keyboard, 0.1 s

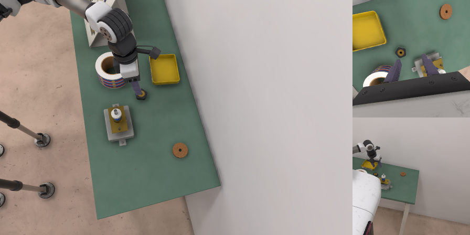R -31 668 368, 24 95 -18, 14 -22 -97, 54. Camera 805, 14 92 35, 99 -15 0

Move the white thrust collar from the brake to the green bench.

> a9 r13 s15 e8 l5 x7
